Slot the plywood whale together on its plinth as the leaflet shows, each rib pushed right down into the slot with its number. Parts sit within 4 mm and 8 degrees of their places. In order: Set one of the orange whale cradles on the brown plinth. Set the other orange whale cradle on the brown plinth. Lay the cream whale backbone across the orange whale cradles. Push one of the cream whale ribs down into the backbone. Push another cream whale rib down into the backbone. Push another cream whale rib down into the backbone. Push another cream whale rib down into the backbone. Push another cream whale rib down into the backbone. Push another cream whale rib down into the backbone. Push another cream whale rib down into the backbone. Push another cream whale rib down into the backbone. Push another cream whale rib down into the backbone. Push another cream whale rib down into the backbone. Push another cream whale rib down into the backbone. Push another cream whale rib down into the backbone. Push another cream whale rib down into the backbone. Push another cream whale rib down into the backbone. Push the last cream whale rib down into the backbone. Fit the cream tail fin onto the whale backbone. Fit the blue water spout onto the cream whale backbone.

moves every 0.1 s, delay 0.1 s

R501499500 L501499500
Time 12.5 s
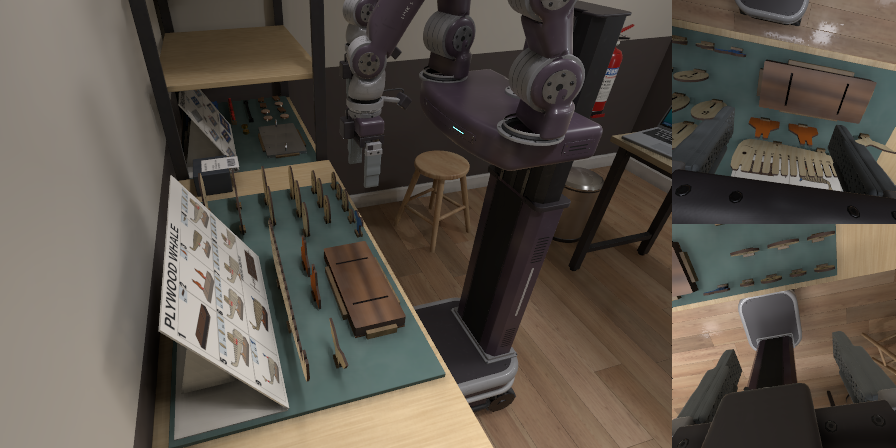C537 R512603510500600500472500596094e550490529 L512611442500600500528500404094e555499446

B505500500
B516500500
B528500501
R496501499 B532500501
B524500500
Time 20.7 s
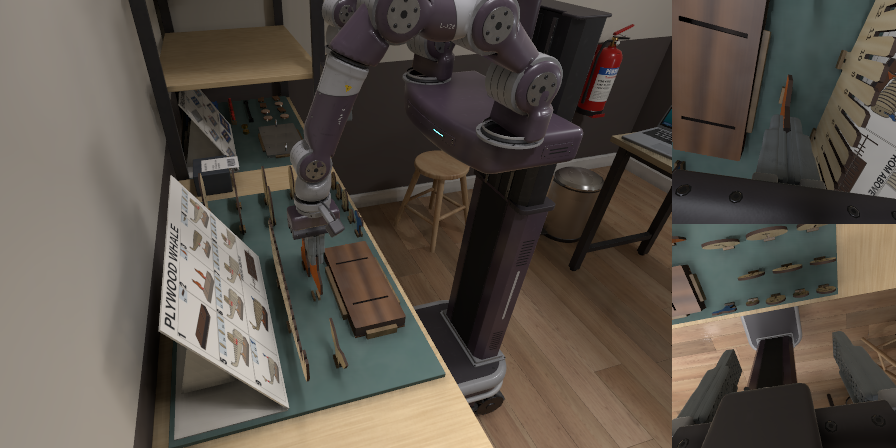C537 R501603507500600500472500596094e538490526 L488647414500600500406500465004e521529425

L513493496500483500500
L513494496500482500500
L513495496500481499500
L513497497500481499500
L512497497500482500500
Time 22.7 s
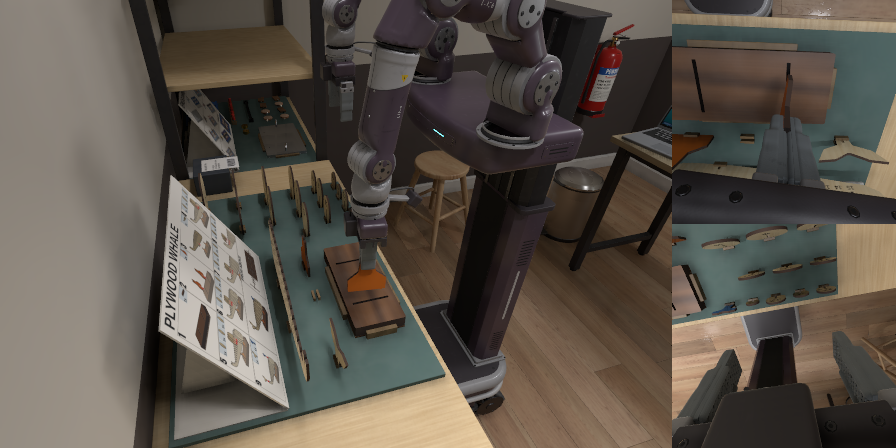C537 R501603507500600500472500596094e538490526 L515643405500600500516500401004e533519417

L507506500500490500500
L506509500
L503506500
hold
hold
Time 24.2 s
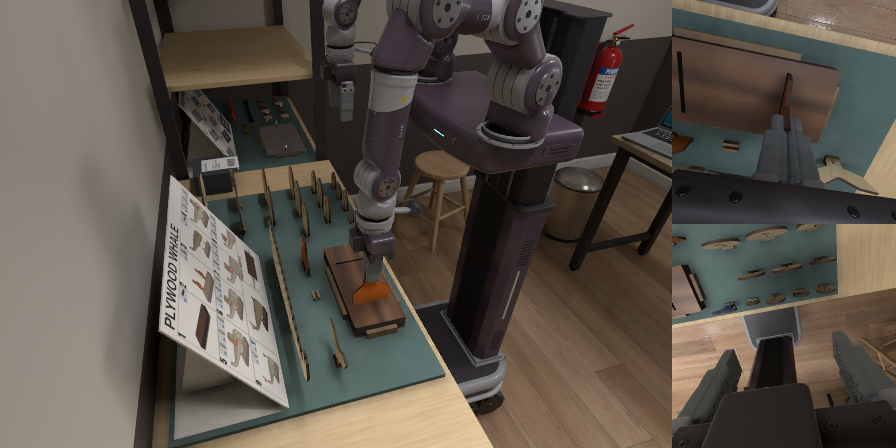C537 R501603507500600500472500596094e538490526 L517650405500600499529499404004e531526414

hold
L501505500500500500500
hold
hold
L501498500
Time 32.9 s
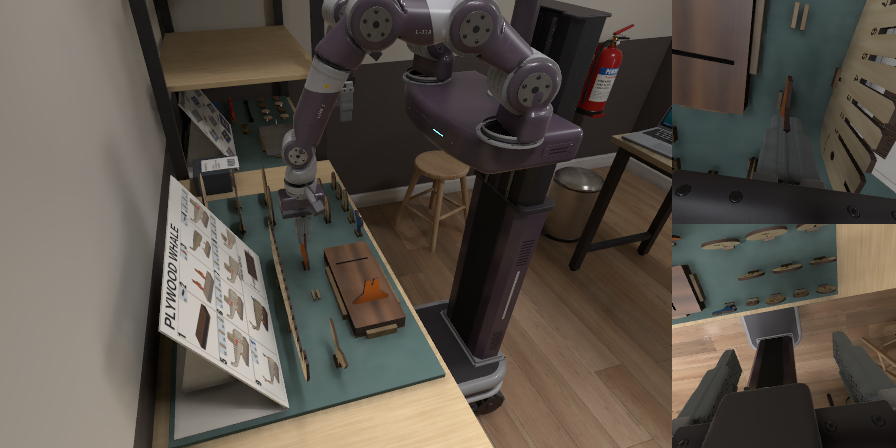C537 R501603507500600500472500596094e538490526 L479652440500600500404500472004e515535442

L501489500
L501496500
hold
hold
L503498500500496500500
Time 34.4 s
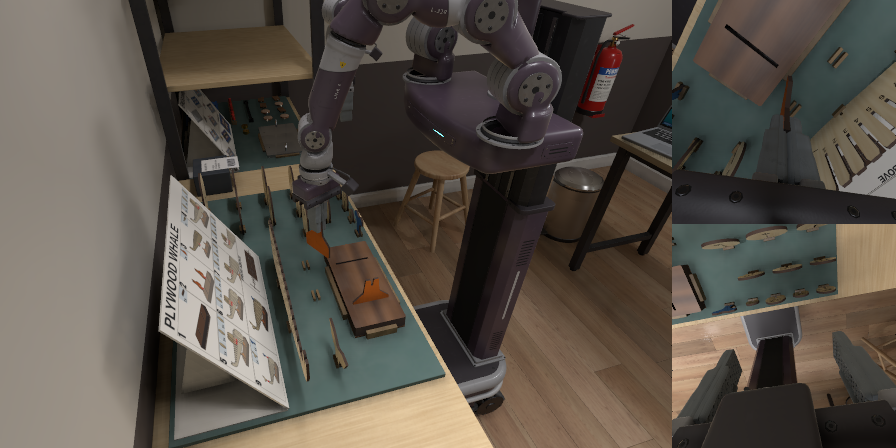C537 R501603507500600500472500596094e538490526 L488644439499600500430499429004e521525441

L513499499500482499500
L513499499500482500500
L512498499500482500500
L513498499500482500500
L513498499500481500500
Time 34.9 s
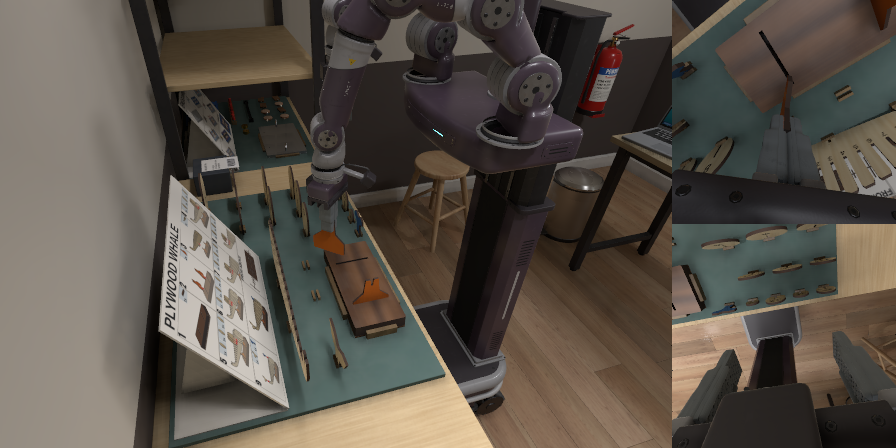C537 R501603507500600500472500596094e538490526 L495644438500600500458500409004e523523441

L513498498500481500500
Re500501500 L512498497500482500500e500495497
L512498498501482500500
L513499499501481500500
L514499499500481500500
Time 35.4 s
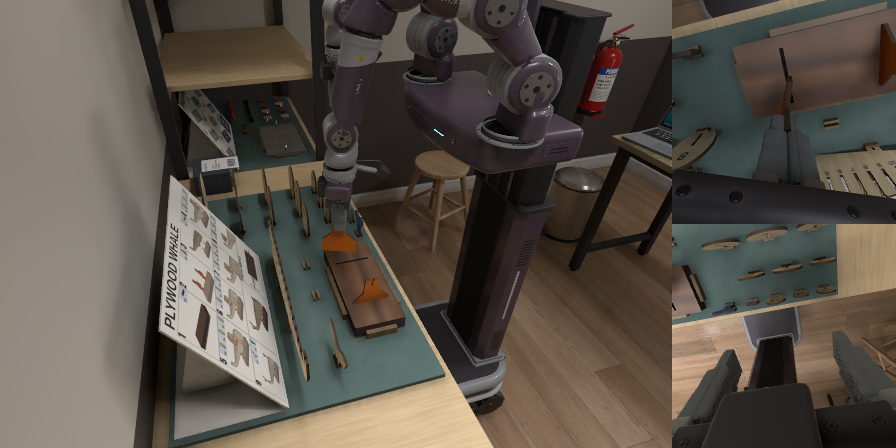C537 R501603507500600500472500596094e538490526 L501643437499600500492500400004e525520440

L513499499500482500500
L511500500500483499500
L508502500500485500500
L506506500500491500500
L505508500500496500500
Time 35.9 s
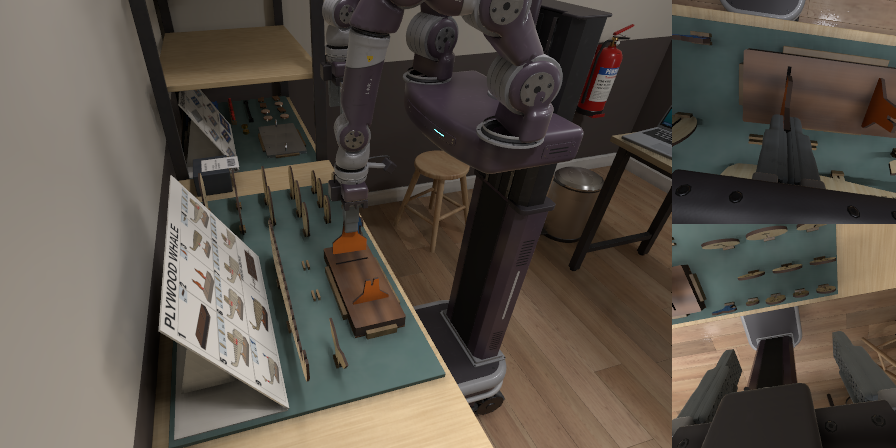C537 R501603507500600500472500596094e538490526 L506644437499600500524500403004e526519439

L503506500
hold
hold
hold
L502506500
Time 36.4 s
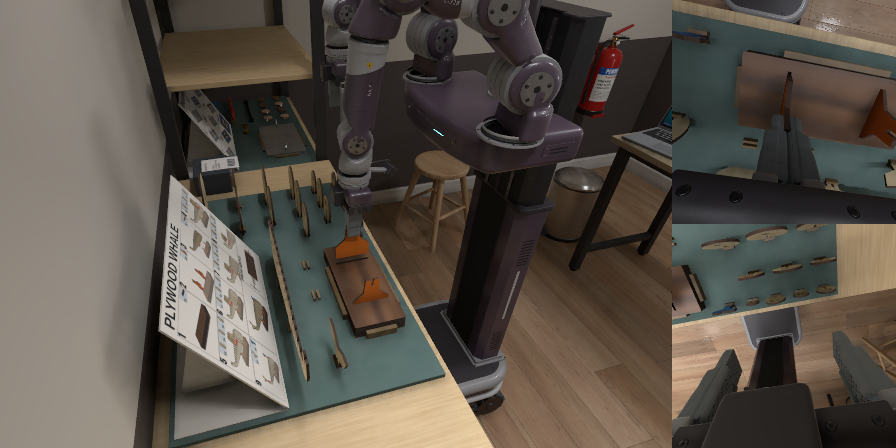C537 R501603507500600500472500596094e538490526 L508646437500600500528500404004e525521439

L503513500
L502512500
L501507500
L501502499
L501501499
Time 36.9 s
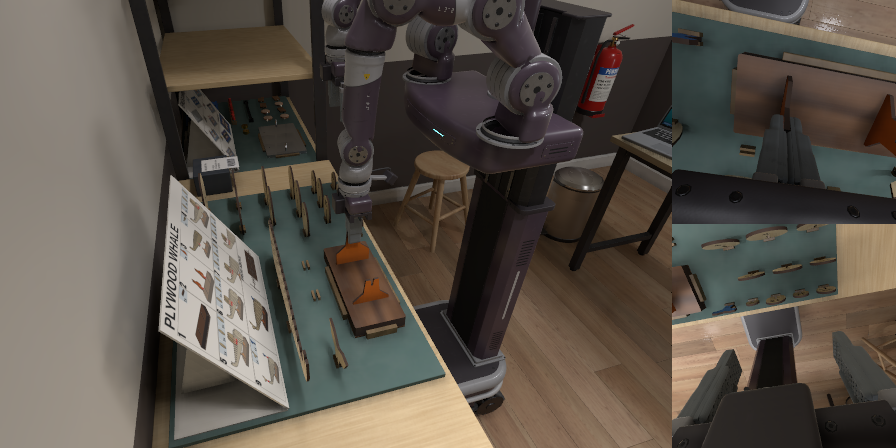C537 R500603507500600500472500596094e538490526 L508651437500600500528500404004e523525439

L501501500
L501501502
L501503501
L501503500
L501501500
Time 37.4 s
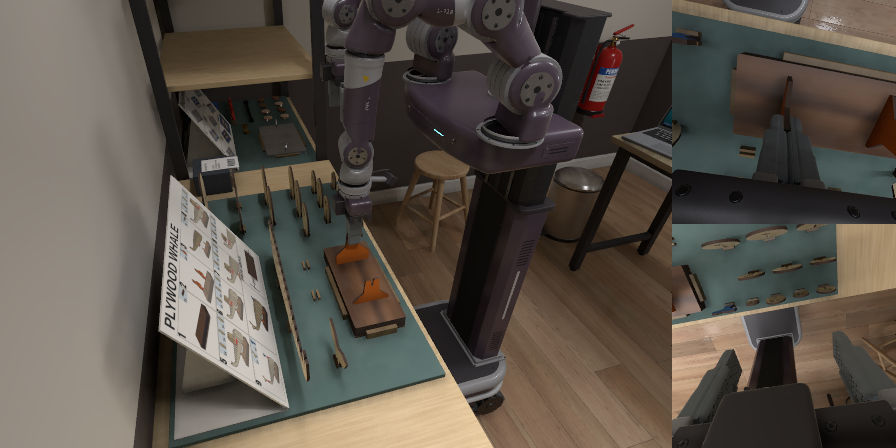C537 R501603507500600500472500596094e538490526 L508652437499600500528500404004e522526439

hold
hold
L501505500
L501511499
L502512499
L502509499
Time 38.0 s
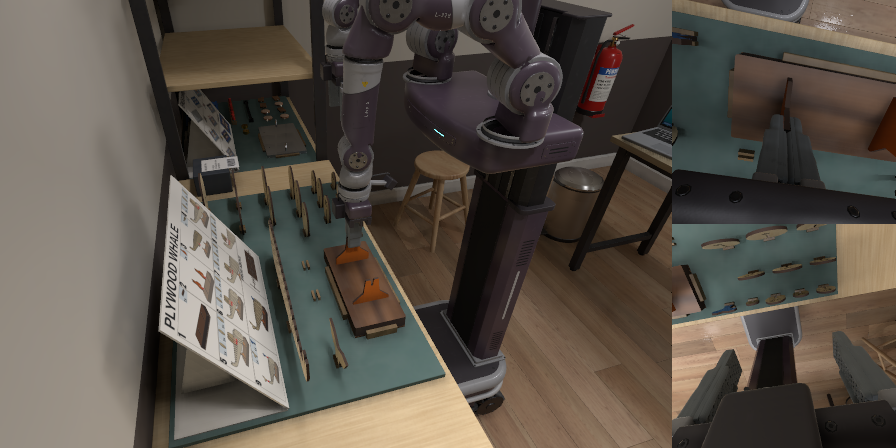C537 R501603507500600500472500596094e538490526 L508655437500600500528500404004e521529438

L502505499
hold
hold
L502501500500500500514
hold
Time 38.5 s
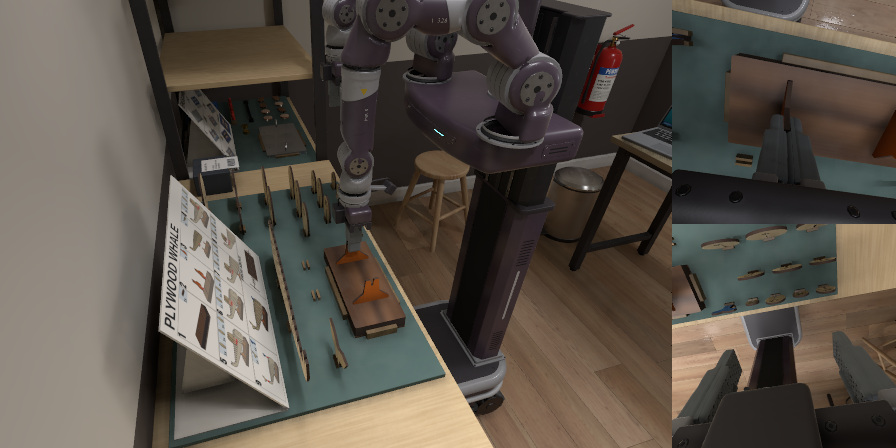C537 R501603507500600500472500596094e538490526 L508657437500600500528500404004e520531438

hold
hold
L501495500
L500488501
L500481501
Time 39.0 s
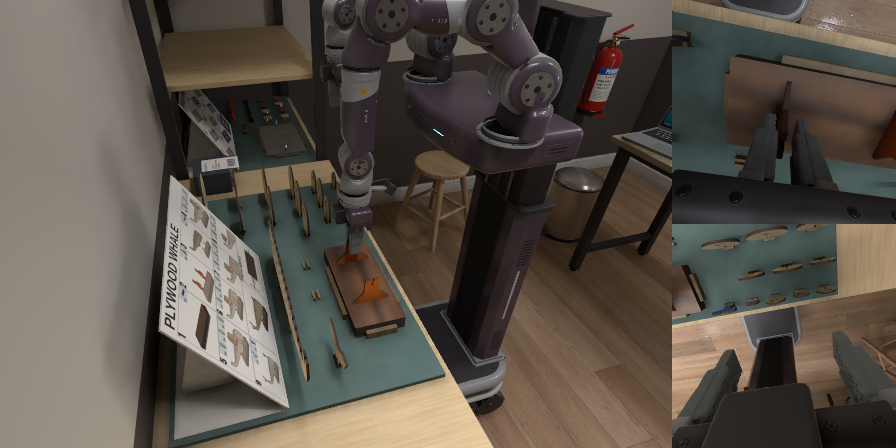C537 R501603507500600500472500596094e538490526 L508657437500600500528500404018e520531438

L501476500
L501477499500503500500
L499482499500507500500
L497486497500512500505
L493489495500516500500
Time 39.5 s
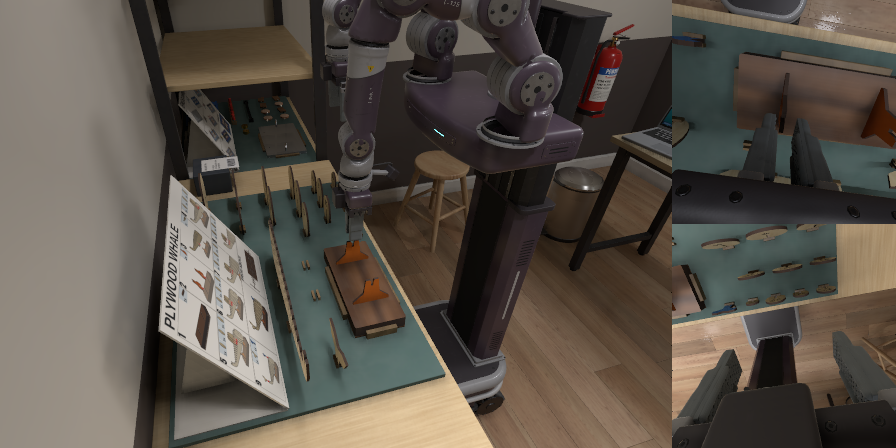C537 R501603507500600500472500596094e538490526 L508647436499600500523500403018e525522438

L489491493500518499500
L486493491499518500500
L484494489499518500500
L484495488500519500500
L484496489500519500500
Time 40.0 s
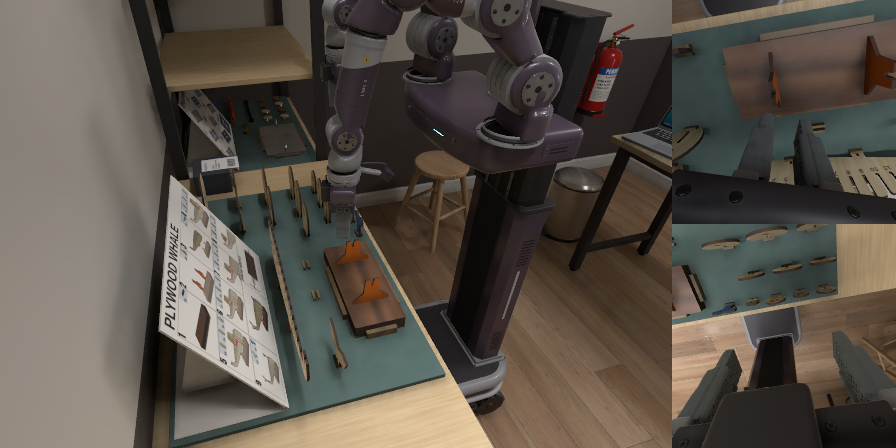C537 R501603507500600500472500596094e538490526 L501642432500600500491500400023e525520436

L484496489500518500500
L484496489500518500504
L484495489500518501500
L484495489499518501500
L483495489499518500500
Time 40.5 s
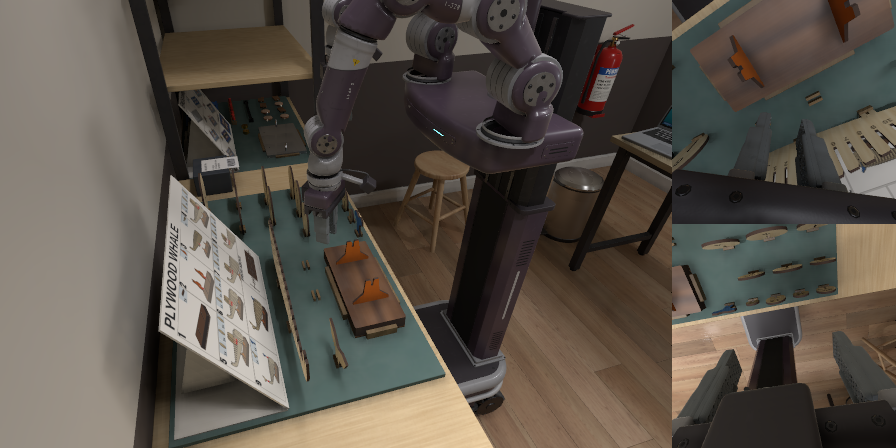C537 R501603507500600500472500596094e538490526 L492640426500600501458501409027e524521433

L485496489500518500500
L484496489500519501500
L485496489500518500504
L484494489499518500500
L484494489499518500500
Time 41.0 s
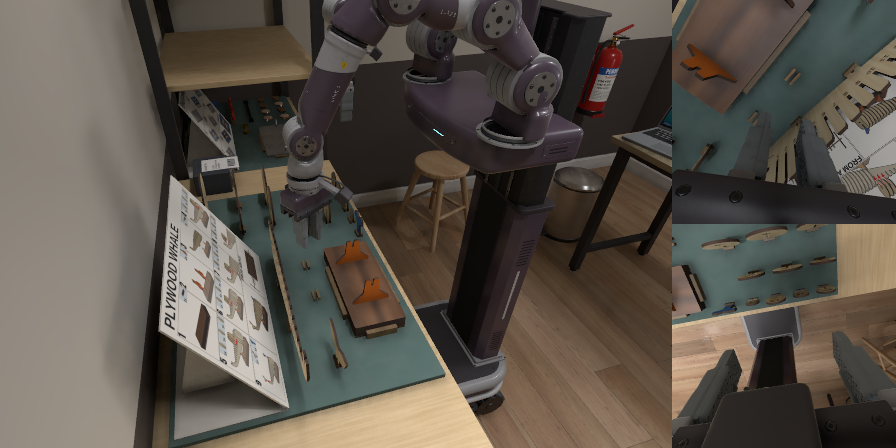C537 R501603507500600500472500596094e538490526 L483638420500600501429501429031e522524430

L484494490500518501500
L484495489500518501500
L484496489500518501500
L486497490500517500500
L490499493500515500500
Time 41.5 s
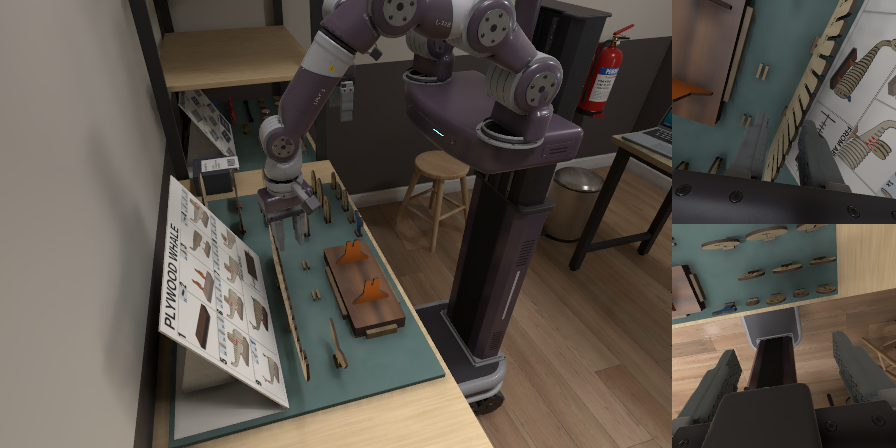C537 R501603507500600500472500596094e538490526 L474636414500600500410500457031e519528427

L493504496499510500500
L495510497499505501500
L498511499
hold
L500500500
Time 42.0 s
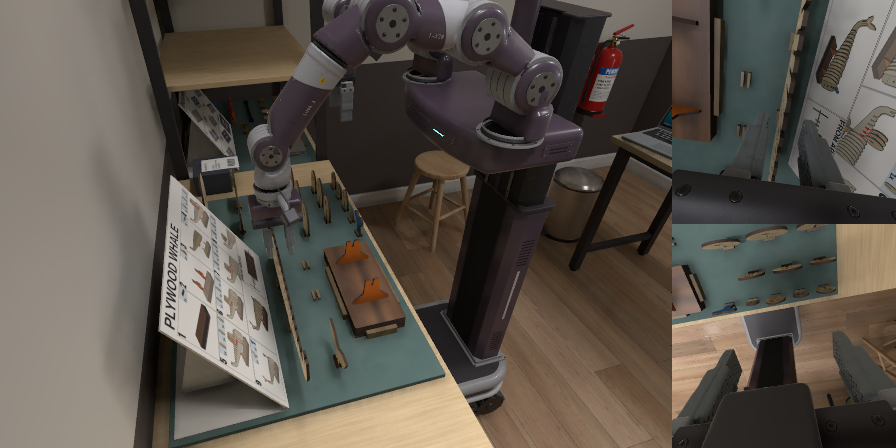C537 R501603507500600500472500596094e538490526 L470639411500600500404500472031e517533425

hold
hold
L501512500500500500494
L501524500500500500491
L501527500
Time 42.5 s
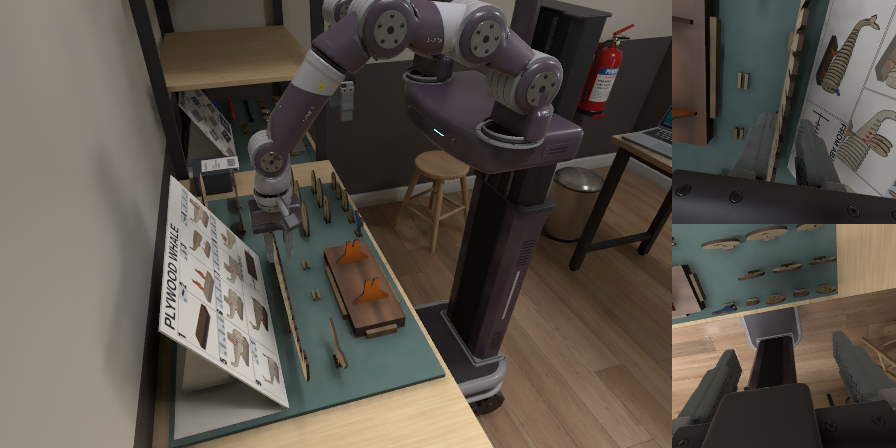C537 R501603507500600500472500596094e538490526 L470643411500600500404500472022e516535425

L500522500
L501513500
hold
hold
L501499501500500500478
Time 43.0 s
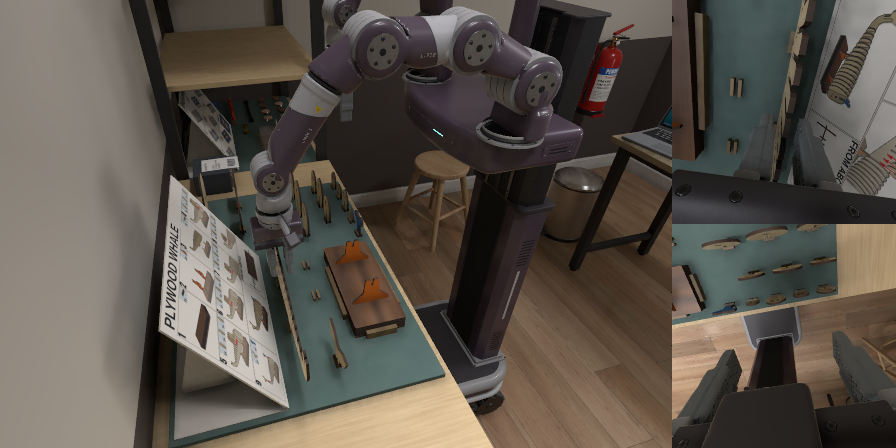C537 R501603507500600500472500596094e538490526 L470651411500600500404500472022e514542424

hold
hold
hold
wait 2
L501494500
L501488500
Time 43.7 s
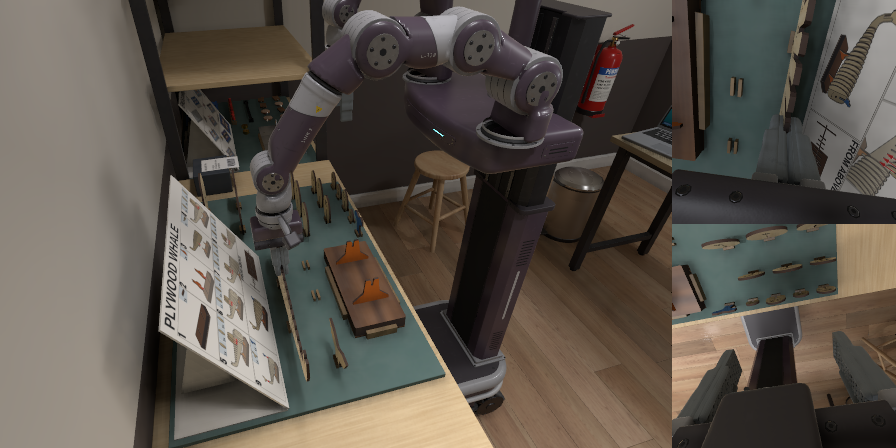C537 R501603507500600500472500596094e538490526 L470651411500600500404500472005e514542425

L501481500
L501475501
L501474501
L500479501
L501488500
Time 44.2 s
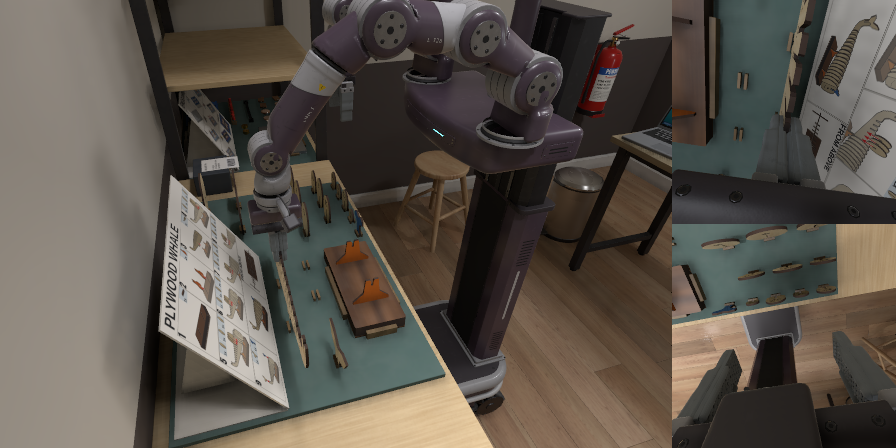C537 R501603507500600500472500596094e538490526 L469640411500600500404500472005e516535425

L501495500
hold
hold
L509494503
L518489506
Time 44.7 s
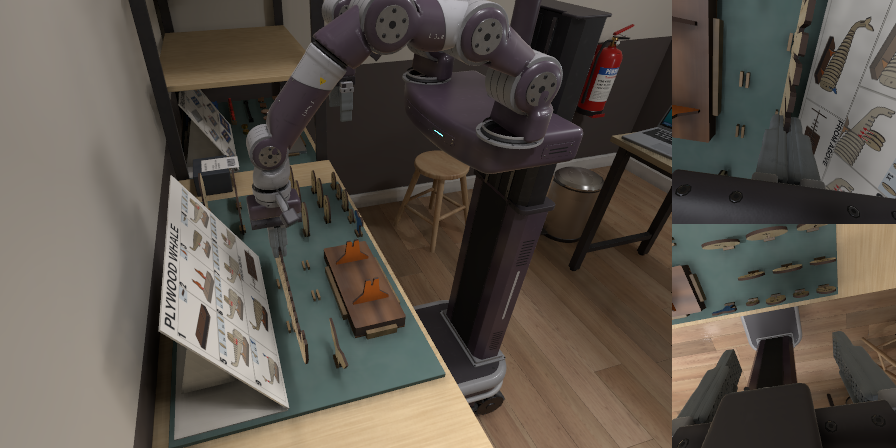C537 R501603507500600500472500596094e538490526 L470639411500600500404500472005e517533425

L531483509
L541480512
L548477514
L550476515501500499500
L550476516
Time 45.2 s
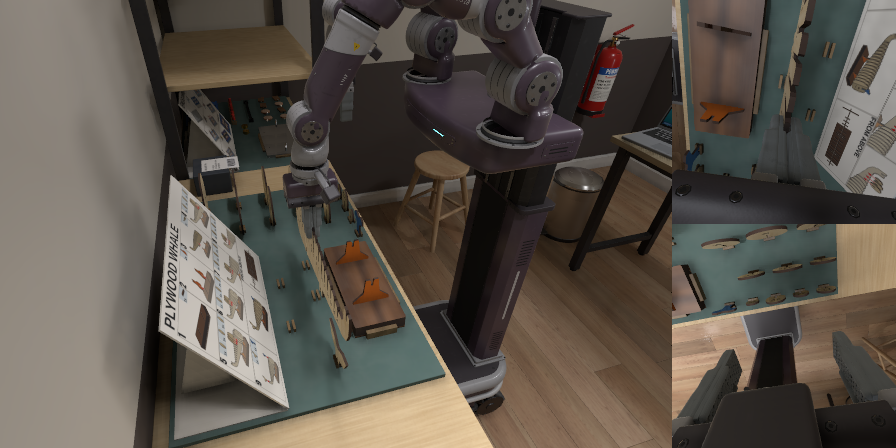C537 R501603507500600500472500596094e538490526 L489629417499600500404499472005e527517428

L548477515
L542482513
L534488511
L522499507
L511508502
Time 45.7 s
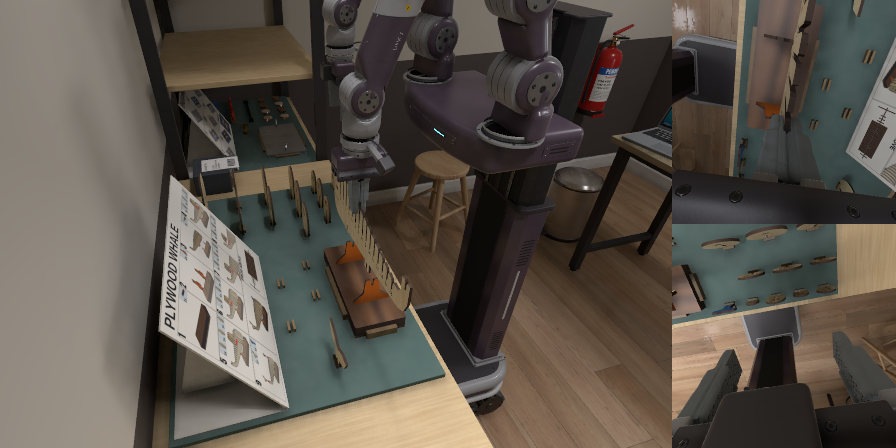C537 R501603507500600500472500596094e538490526 L510620423499600500404499472005e543503433

L504508500
hold
hold
hold
hold
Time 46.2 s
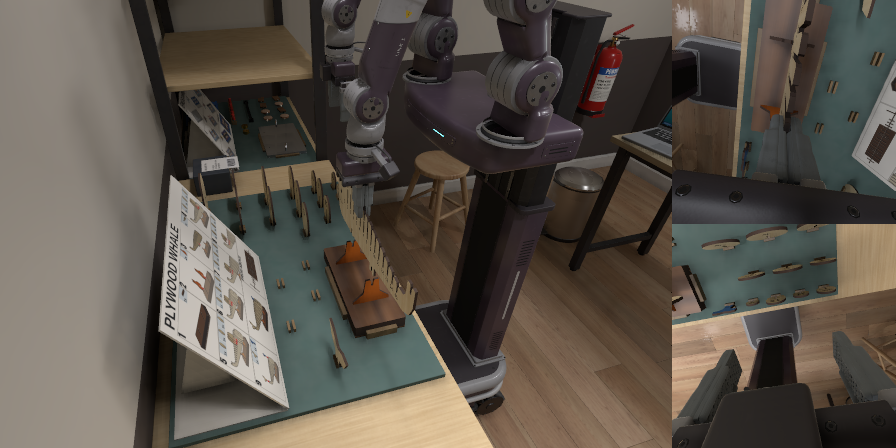C537 R501603507500600500472500596094e538490526 L512623423500600501404500472005e542504432

hold
L500507500
L500514500
L501516500
L501514501
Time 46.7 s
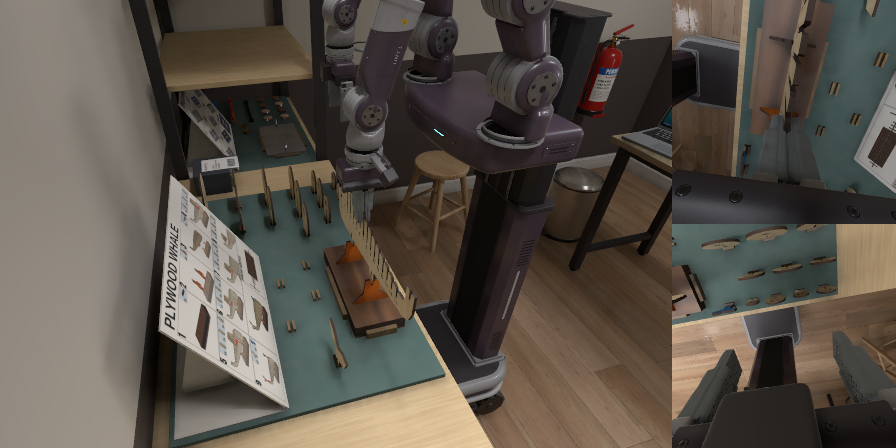C537 R501603507500600500472500596094e538490526 L511627423500600501404500472005e540506432

L501514501
L501514501
L501513500
L501511500
L501506500
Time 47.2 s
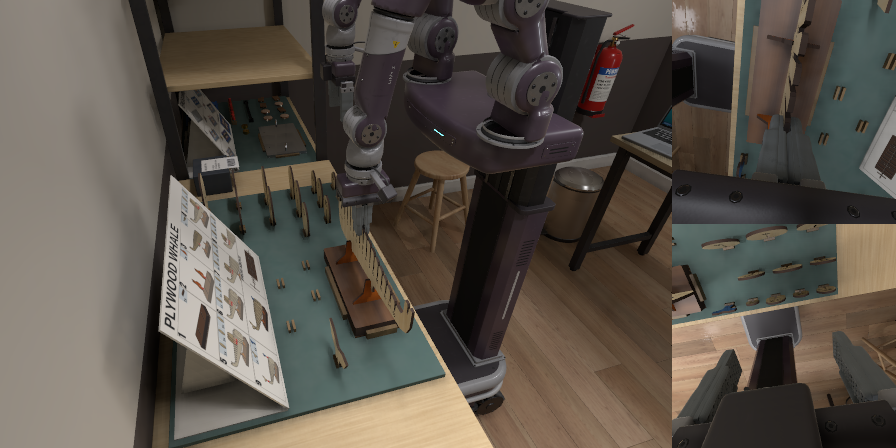C537 R501603507500600500472500596094e538490526 L511635423500600501404500472005e535512430

L501501500
hold
hold
L501500501500501500514
L501500501500501501513
L501500500
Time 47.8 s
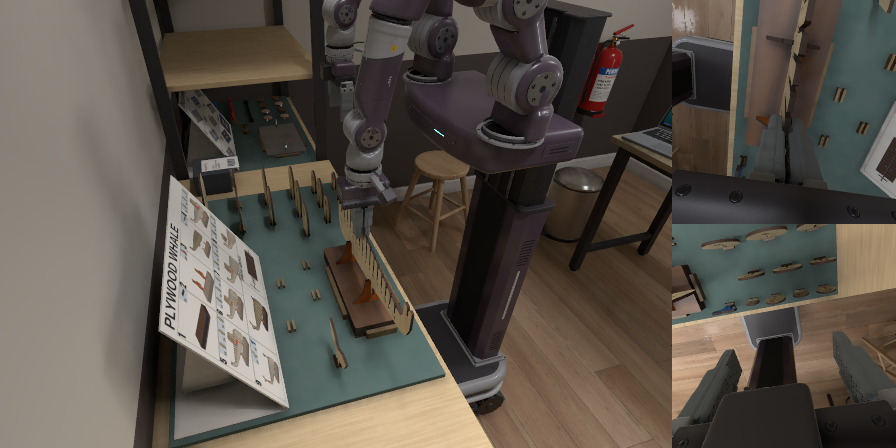C537 R501603507500600500472500596094e538490526 L511636423500600500404500473019e534513430

hold
R501499501 L501498500
R499500503500503500500 L501491500
R497500506500507500492 L501484500
R495500509500512500500 L500477500
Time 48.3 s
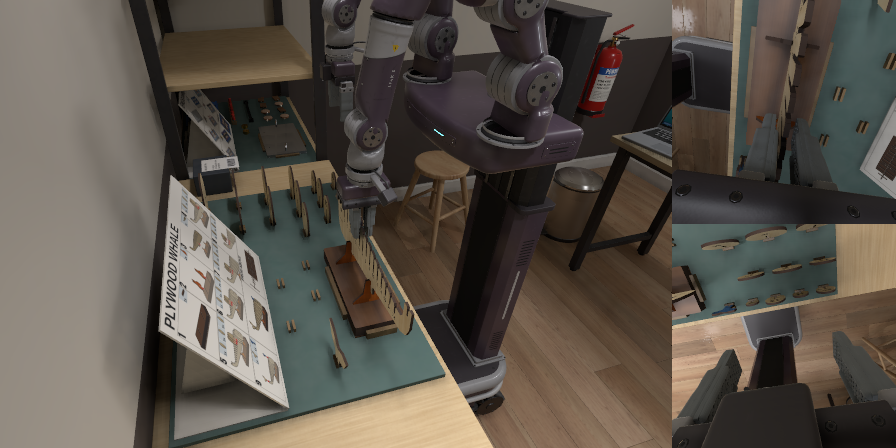C537 R500603507500600500474500597094e538490526 L511635423499600500404499473018e535512430

R493501512500516500486 L501473500500500499505
R492502513500519500500 L504475496
R491502513500519501494 L508480490
R491501513501519501500 L518488479
R492501514501519500494 L526494470
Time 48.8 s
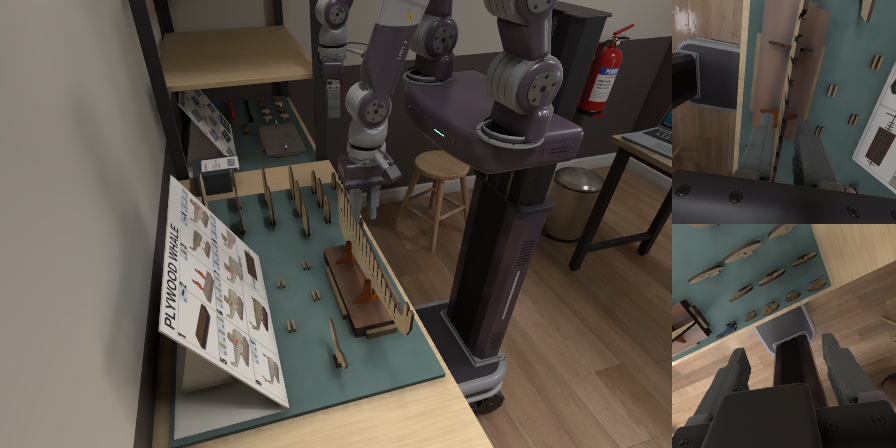C537 R496604513500600499503501600074e535491527 L513623421500600500404500473023e543504431

R492501513500519500500 L531497464
R492501513500519501494 L532498462500500500504
R491502514501519501500 L533498462
R491502514501519500494 L534498462499500499507
R491502514500519500500 L535499461
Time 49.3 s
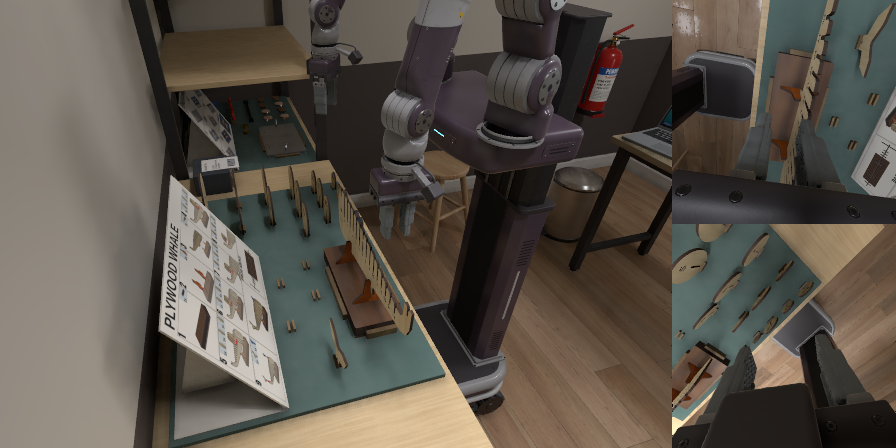C537 R491605520500600500538500593062e531492530 L528621402499600502404499473027e553501420

R491502514500519501494 L534499460
R490501514501519501500 L531499463
R490501514501519500494 L527500469
R490501514500519500500 L518504479
R490502515500519501494 L510507489499500500505
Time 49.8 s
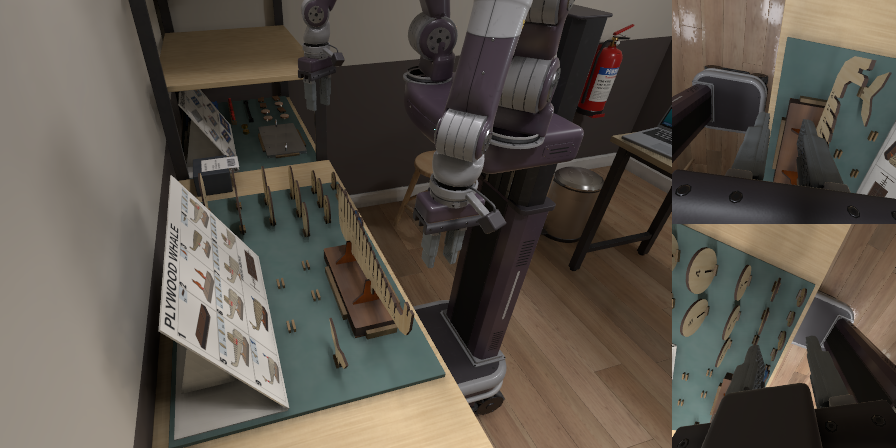C537 R485606527501600500568500573044e527494533 L544621383499600501404500473030e562502409

R490502516501519501500 L504506496
R491502515501518500495 L502502499499499500497
R492502513500517500500
R494503512500516501500 L501499501
R495506509500511501500
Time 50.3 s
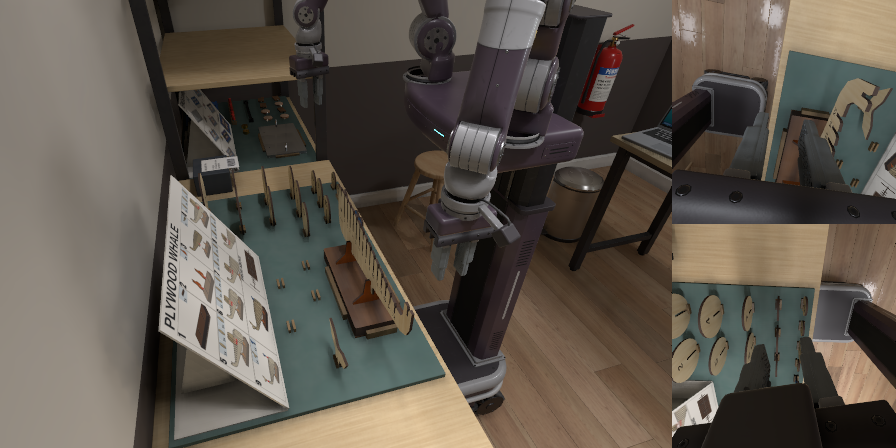C537 R480608535501600500589499546033e523496536 L546623380499600501404499472032e563504406

R498508505500506500500
R500505502
R500501501501501500503
hold
hold
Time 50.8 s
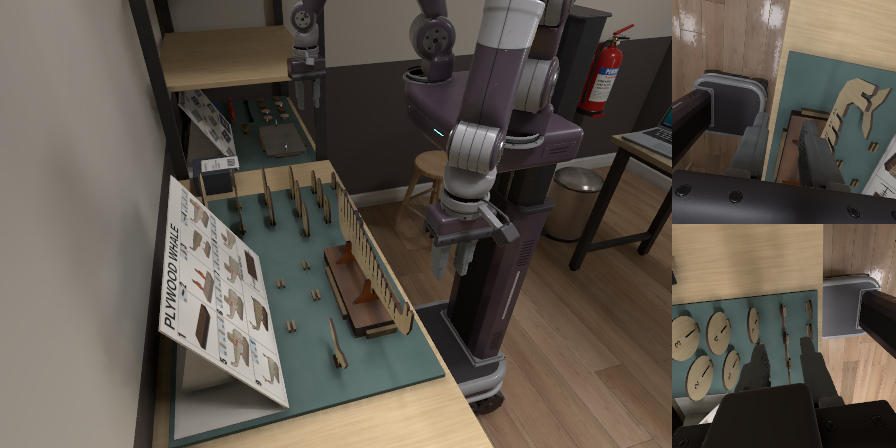C537 R478610537501600500594499535033e520497537 L546623380499600501404500472032e563504406

R502499501500499501496
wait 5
R501499501
hold
hold
B500500502
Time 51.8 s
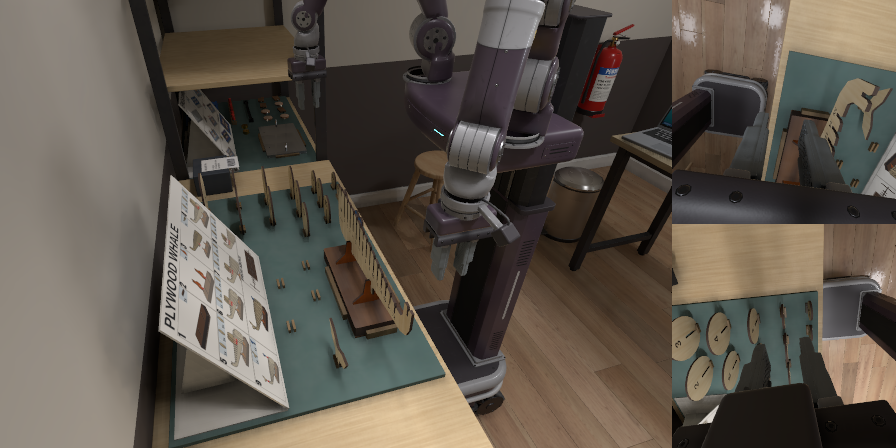C537 R478610537500600501593500536032e520497537 L546623380499600501404500472032e563504406

B500499510
B499497520
B498496531
B498495540
B497494550
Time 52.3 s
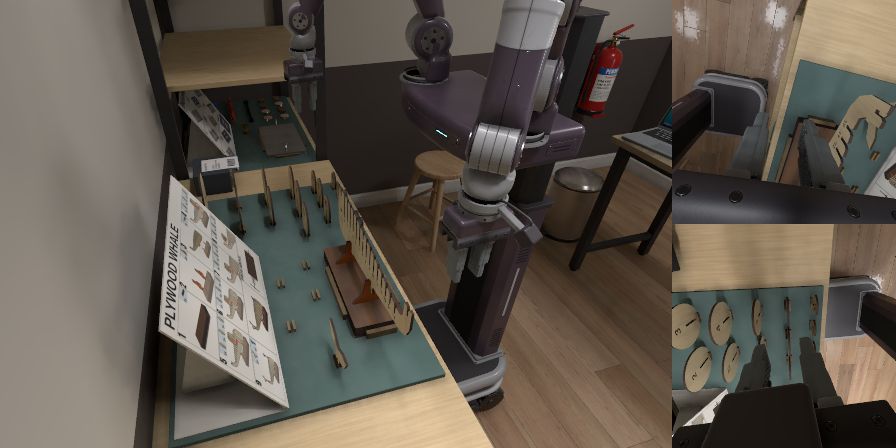C537 R476610531500600501591500542032e518497534 L555623378499600501406500466032e568504406

B497492559
B497491566
B496491572
B496491576
B496489580
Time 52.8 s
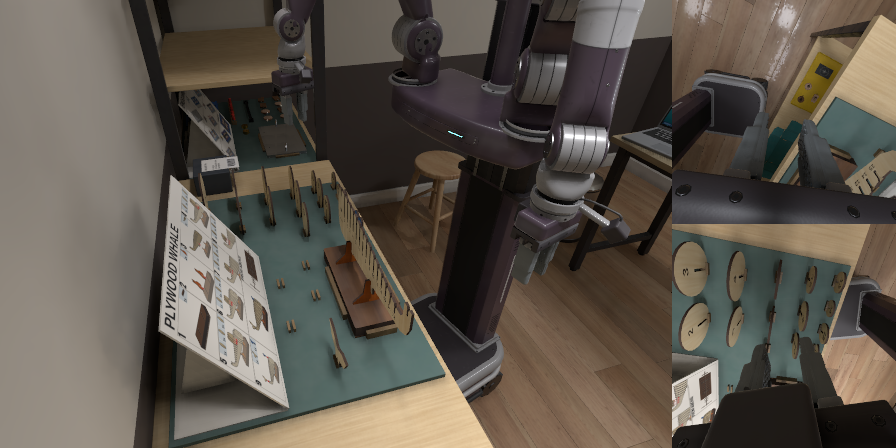C537 R471610508500600501578500562032e511497522 L583623379499600500417500445032e588504408

B496489582
B496489582
B496490580
B496490576
B496491573
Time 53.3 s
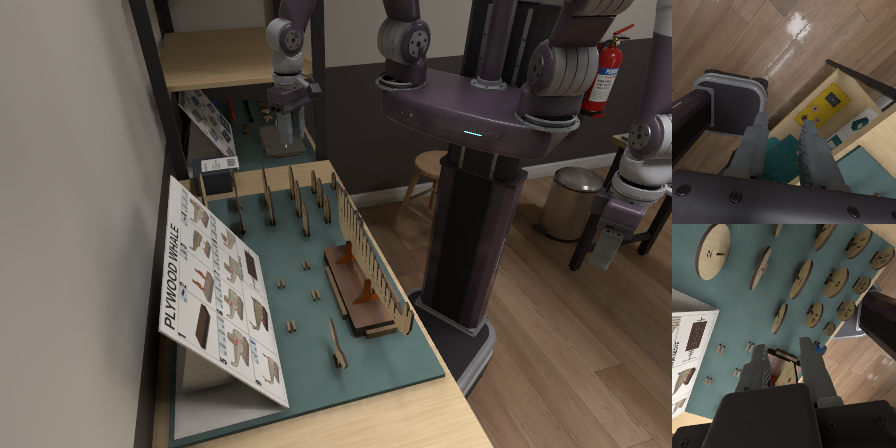C537 R472610479500600501556500583032e507497505 L618623389499600500437499422032e614504419

B497491566
B497492559
B497493552
B498495543
B499496533
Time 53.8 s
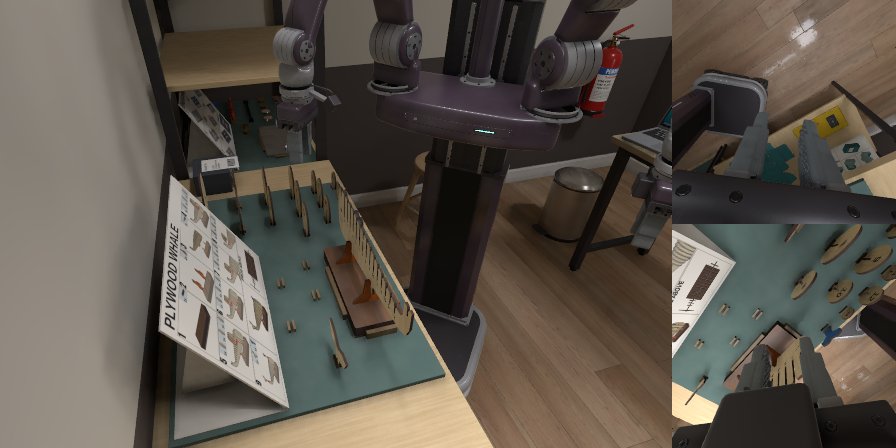C537 R479610459499600500536500593032e507497490 L641623403499600500456499410032e631504432

B499497522
B499498512
hold
hold
hold
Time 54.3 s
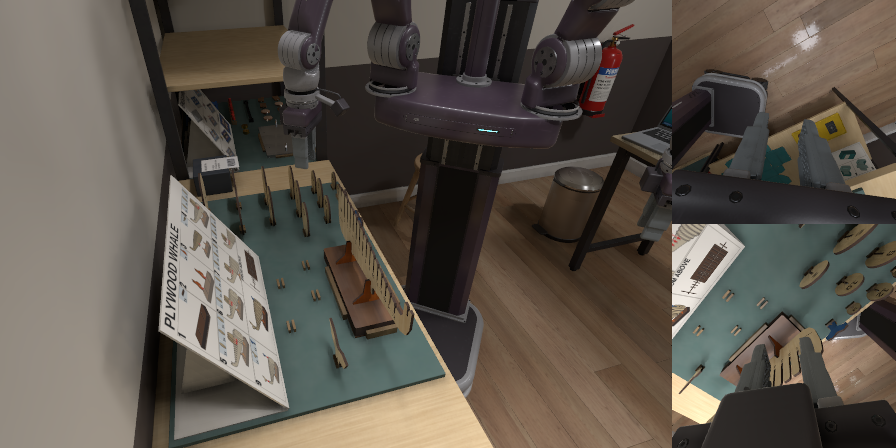C537 R481610453499600500531500595032e508497486 L646623407499600500461499408032e636504437

R499500502
R493502506500503500500
R484504511500506500500
R471508518500510500500
R461511524500513500500
R456513528500515500500
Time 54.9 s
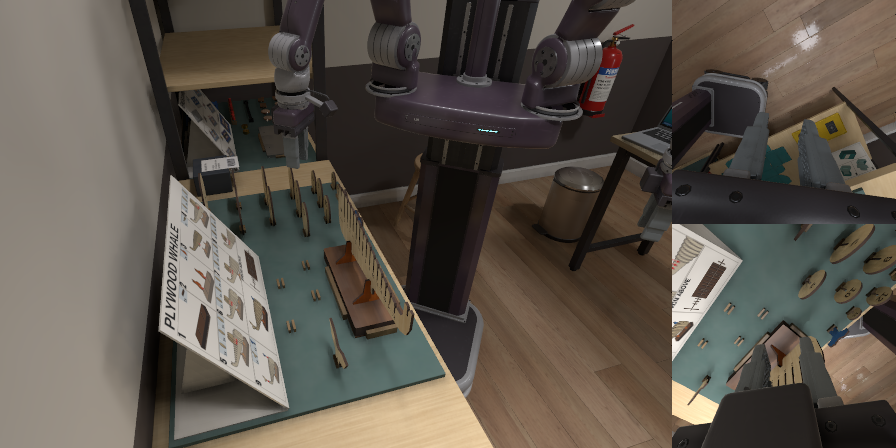C537 R475612458500600500539500592032e503499487 L646623407499600500461500408032e636504437

R454513530500516501500
R455512529500516501500
R456512529500516501500
R456513530500516501500
R456513531500516501500
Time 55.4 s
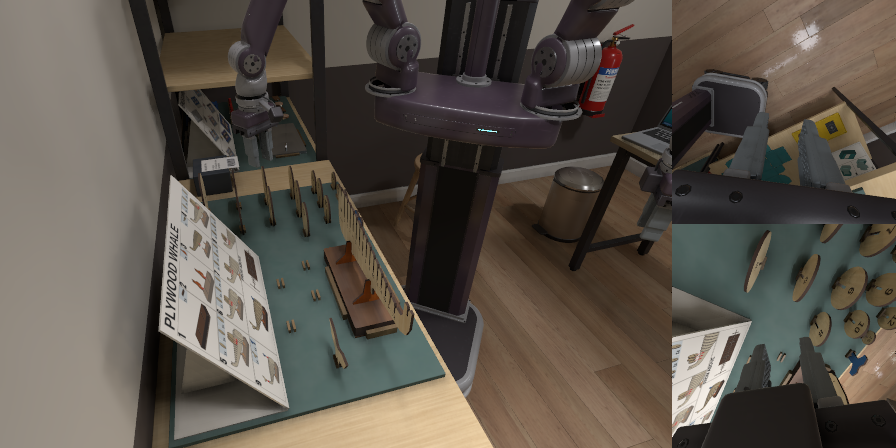C537 R451619472501600500563500577032e487506492 L646623407499600500461500408032e636504437

R454513530500516501500
R455513529501516501500
R456513529501516501500
R455513530501517502500
R456513529500516502500
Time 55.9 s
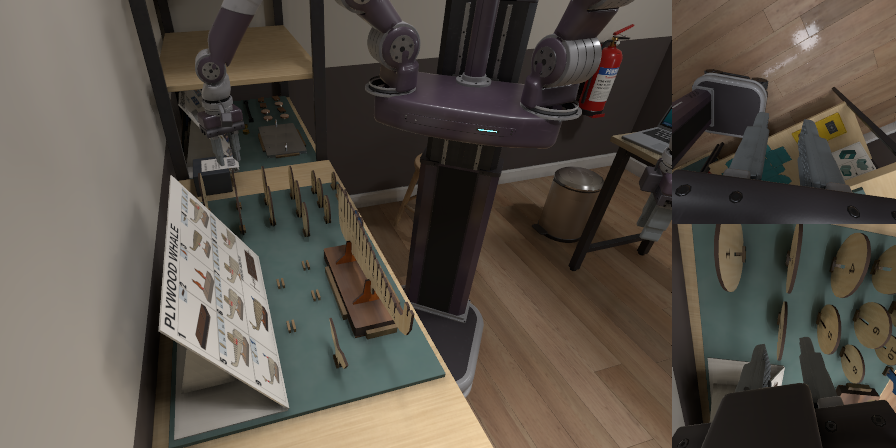C537 R427627487501600500583499555032e472518500 L646623407499600500461500408032e636504437

R456513528500516501500
R459513527500515501500
R464513524500513501500
R476514516500509501500
R489515507
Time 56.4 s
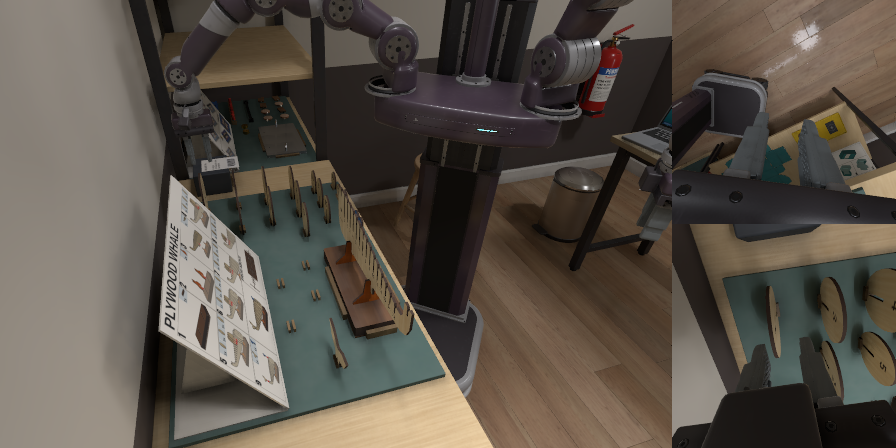C537 R405634502501600499595499530032e460535508 L646623407499600500461500408032e636504437

R497510502501501502500
hold
hold
hold
hold
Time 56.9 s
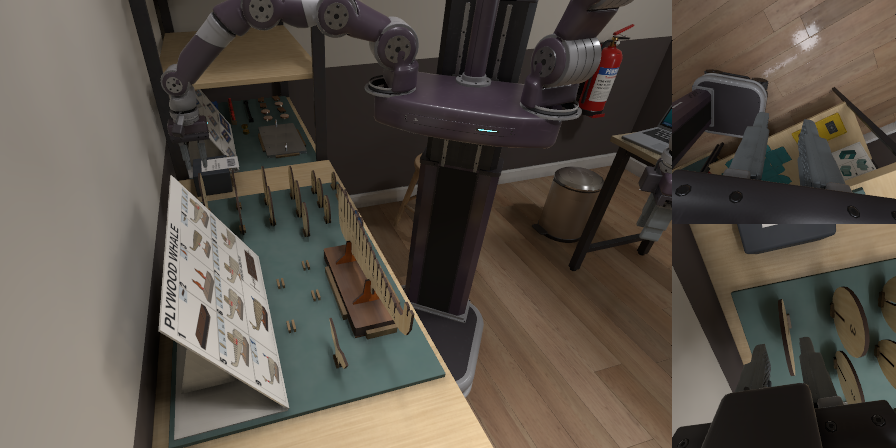C537 R402639503500600500596500527032e458541509 L646623407499600500461500408032e636504437

hold
hold
R502498500
hold
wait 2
R501509500500500500493
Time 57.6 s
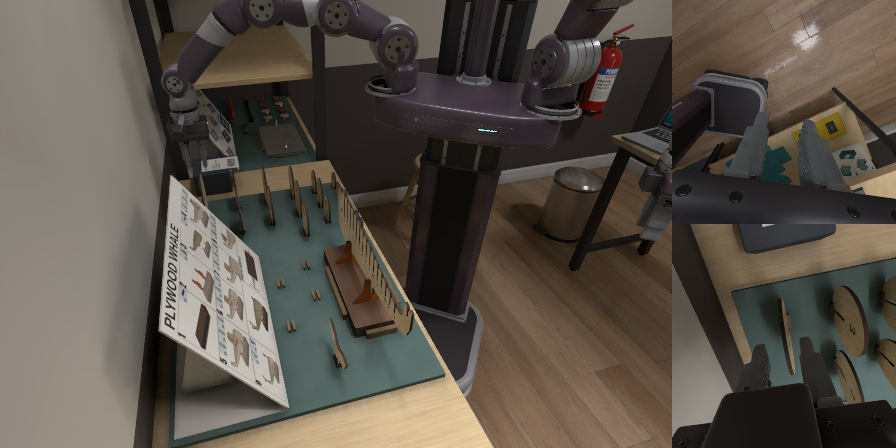C537 R402639503500600500596500527032e458540509 L646623407499600500461500408032e636504437

R501519499500500500490
R501522500
R501519500499499500500
R501510501
R501502501
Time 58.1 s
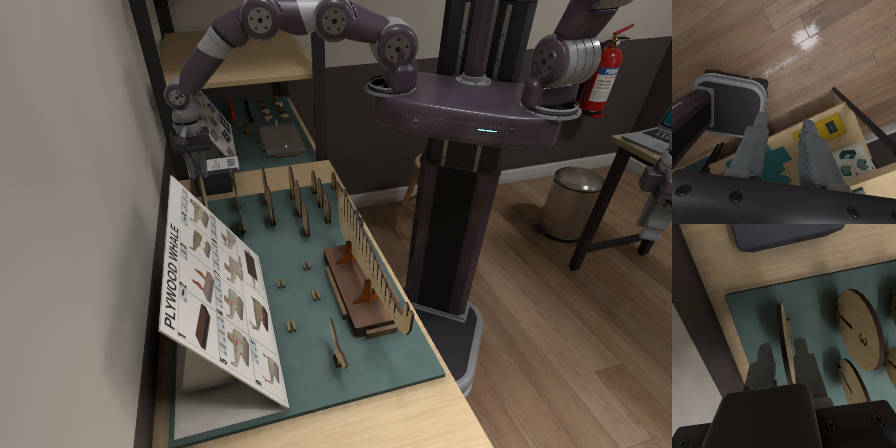C537 R402647503501600500596500527022e456547509 L646623407499600500461500408032e636504437

hold
R502499500500500500478
hold
hold
hold
